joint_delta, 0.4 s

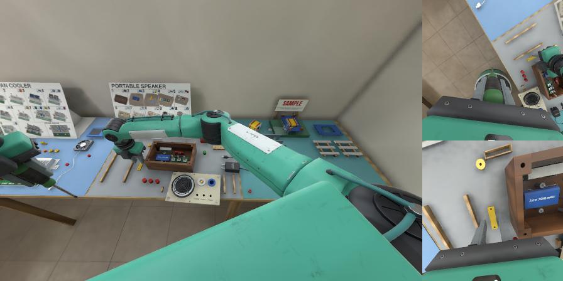R joints 75 -10 -89 59 75 -85 -86, 600 175 37, 0 -1 -100, -42 -91 1, 28. L joints 91 71 -74 126 98 -104 82, 446 344 272, 3 2 -100, 45 -89 -1, 29. Torso joints 628. Base. Head -20 49. Camera 129 -24 615, 62 -23 -75, -34 -94 0

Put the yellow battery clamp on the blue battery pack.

R481496492485486518493500 L500500500500500500500471 B500500500 E500500
